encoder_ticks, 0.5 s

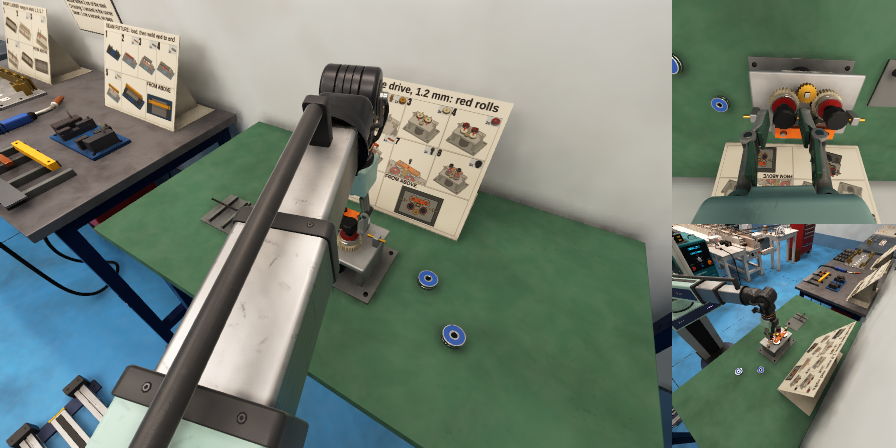R joints -16 98 104 104 0 -98 -168, 684 186 148, 0 0 -100, -7 100 0, 38. Torso joints 650. Base. Camera 343 -3 546, 58 37 -72, 52 -85 -2
1862,3165,104,104,2049,930,138,38,650,0,0,2048

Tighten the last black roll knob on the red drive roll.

1862,3165,104,104,2049,930,135,22,650,0,0,2048
